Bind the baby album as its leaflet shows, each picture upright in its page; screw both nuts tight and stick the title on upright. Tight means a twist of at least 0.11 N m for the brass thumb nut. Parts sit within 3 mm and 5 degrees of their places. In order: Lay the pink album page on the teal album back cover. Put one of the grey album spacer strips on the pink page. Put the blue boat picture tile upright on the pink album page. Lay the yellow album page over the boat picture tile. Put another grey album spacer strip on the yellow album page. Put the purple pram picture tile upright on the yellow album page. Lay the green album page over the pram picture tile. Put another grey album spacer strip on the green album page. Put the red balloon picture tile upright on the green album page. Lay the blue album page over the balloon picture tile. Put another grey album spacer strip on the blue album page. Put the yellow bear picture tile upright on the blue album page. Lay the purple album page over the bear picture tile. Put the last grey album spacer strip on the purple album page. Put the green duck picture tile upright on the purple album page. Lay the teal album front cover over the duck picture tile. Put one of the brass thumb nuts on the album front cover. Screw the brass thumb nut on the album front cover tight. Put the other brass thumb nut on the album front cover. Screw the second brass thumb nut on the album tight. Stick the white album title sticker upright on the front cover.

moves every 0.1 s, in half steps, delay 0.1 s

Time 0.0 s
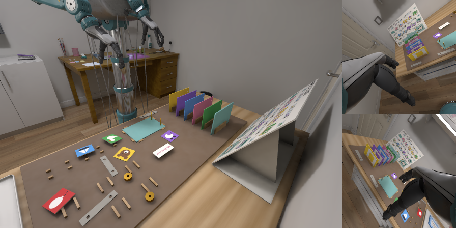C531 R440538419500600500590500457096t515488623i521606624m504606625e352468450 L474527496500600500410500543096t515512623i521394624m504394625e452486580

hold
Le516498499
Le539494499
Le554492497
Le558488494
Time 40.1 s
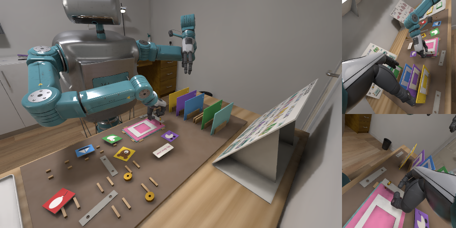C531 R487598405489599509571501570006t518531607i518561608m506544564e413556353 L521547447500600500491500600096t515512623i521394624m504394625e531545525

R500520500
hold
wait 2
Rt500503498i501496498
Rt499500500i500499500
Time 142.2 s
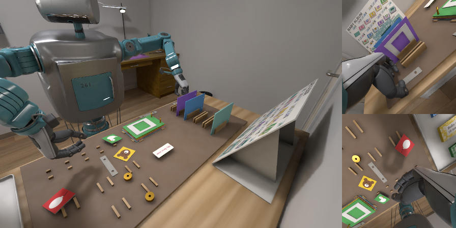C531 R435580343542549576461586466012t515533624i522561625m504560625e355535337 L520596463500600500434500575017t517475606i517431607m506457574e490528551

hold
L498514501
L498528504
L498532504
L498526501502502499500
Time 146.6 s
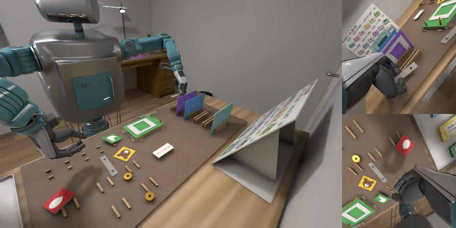C531 R435579343542549576461586466012t515533624i522561625m504560625e355535337 L517589459500600501450499587006t518469607i518439608m506455563e491530550

L472462447501538502500
L471466443501538502500
L470470441501536502500
L469474439501536502500
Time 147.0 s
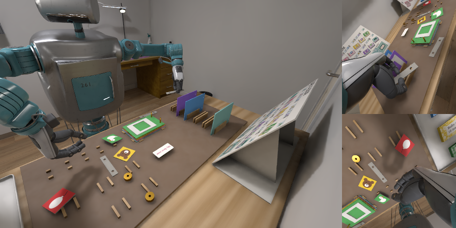C531 R435580343542549576461586466012t515533624i522561625m504560625e355535337 L511580447499600502477498597006t518469607i518439608m506455563e499545541

L469478439501536502500
L469480439501538502500
L467484440501538502500
L467488440501536502500
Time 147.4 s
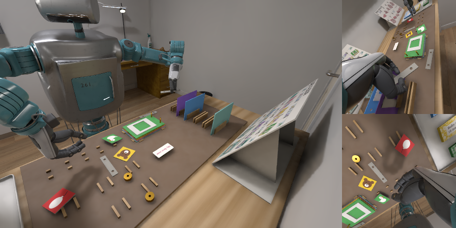C531 R435580343542549576461586466012t515533624i522561625m504560625e355535337 L505575434498600503504497600006t518469607i518439608m506455563e506556522

L469492439501536502500
L469496439500536500500
L468504442500536500500
L469510444501538502500
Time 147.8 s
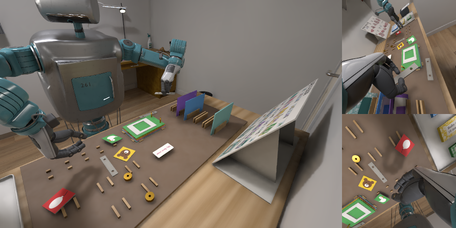C531 R435580343542549576461586466012t515533624i522561625m504560625e355535337 L498573421498600504531497595006t518469607i518439608m506455563e509559503

L472518447501538502500t499494497
L473528449500536500500
L476544454500536500500
L480558461501534502500
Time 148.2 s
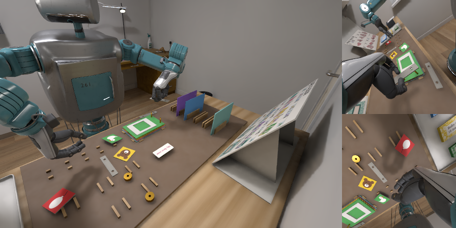C531 R435580343542549576461586466012t515533624i522561625m504560625e355535337 L492577410499600506556496583006t517469607i518439608m506455563e508561488

L487562475501528502500
L493554488500518500500
L498532497500508500500
hold
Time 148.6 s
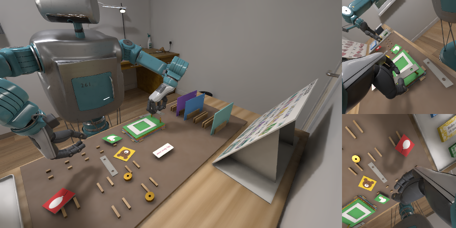C531 R435580343542549576461586466012t515533624i522561625m504560625e355535337 L489588404499600507572496570006t517469607i518439608m506455563e504566480

L500500500
hold
hold
L500498500503498505500
L500498500508494509500
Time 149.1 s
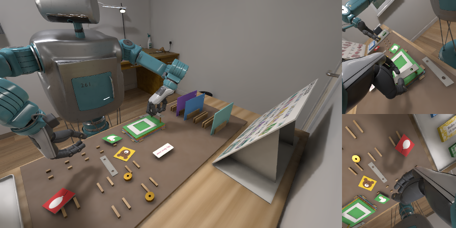C531 R435580343542549576461586466012t515533624i522561625m504560625e355535337 L489591404499600507573496568006t517469607i518439608m506455563e504566480

L500498500510492512500
L500500500509494511500
L499500498506496506500
hold
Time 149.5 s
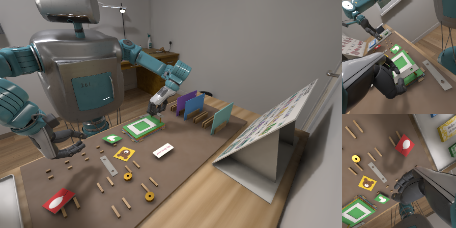C531 R435580343542549576461586466012t515533624i522561625m504560625e355535337 L488590404492599512570497571006t517469607i518439608m506455563e504566479

hold
hold
L501506502499500503500
L501512502
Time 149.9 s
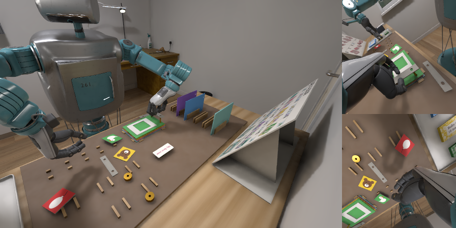C531 R435580343542549576461586466012t515533624i522561625m504560625e355535337 L488590404490599514570497572006t517469607i518439608m506455563e504566478

L503512501
hold
L500504500
L499504503
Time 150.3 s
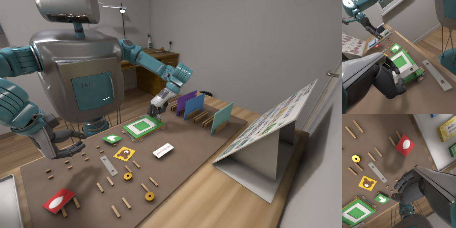C531 R435580343542549576461586466012t515533624i522561625m504560625e355535337 L489592404489598513569498572006t517469607i518439608m506455563e503567479

hold
L496500500
L496502498
hold
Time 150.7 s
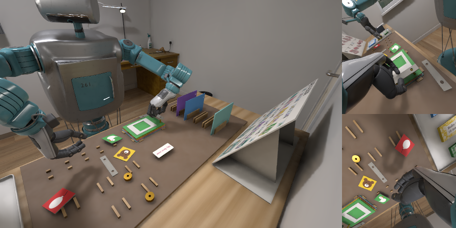C531 R435580343542549576461586466012t515533624i522561625m504560625e355535337 L488593404489598513569498572006t517469607i518439608m506455563e503567479

L501502497
L503502498
L503500501
L499500503
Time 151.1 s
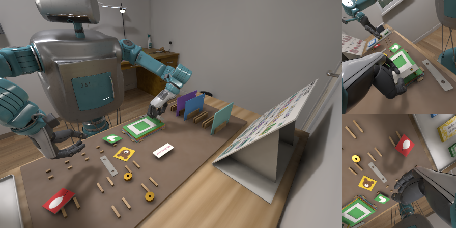C531 R435580343542549576461586466012t515533624i522561625m504560625e355535337 L488593404489598513569498572006t517469607i518439608m506455563e503568479

hold
hold
hold
L500512500
L502522499502498499500
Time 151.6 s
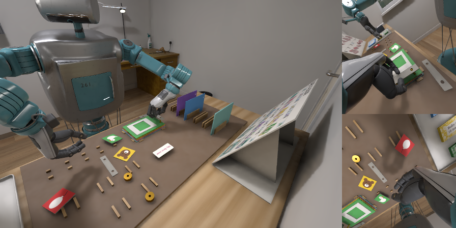C531 R435580343542549576461586466012t515533624i522561625m504560625e355535337 L488593404489598513569498572006t517469607i518439608m506455563e503568479

L502526499
L500524500
hold
L500506500
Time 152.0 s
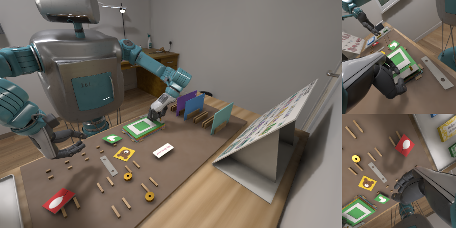C531 R435580343542549576461586466012t515533624i522561625m504560625e355535337 L488598404489598514569497572006t517469607i518439608m506455563e502570480

hold
hold
Lt501496497i501505498
Lt500498499i500502499
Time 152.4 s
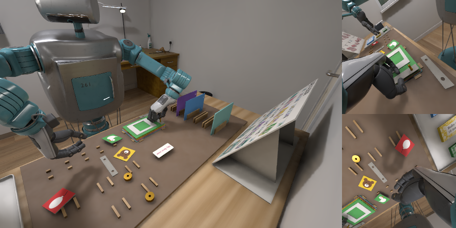C531 R435580343542549576461586466012t515533624i522561625m504560625e355535337 L488599404489598514569497572006t517469607i518439608m506455563e502570480

Lt500501500i500499500
Lt500502500
Lt500503501i500498500
Lt499505500i499494500m500501503
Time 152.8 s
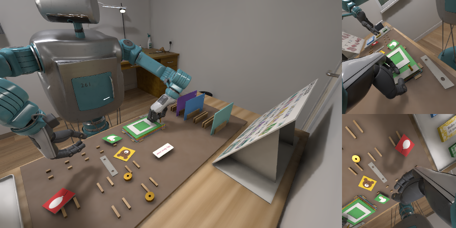C531 R435580343542549576461586466012t515533624i522561625m504560625e355535337 L488599404489598514569497572008t517470607i518439608m506455563e502570480

Lt500505501i499493500m500500506
Lt500503499m500502507
Lm500501507
Li500499499m500500506
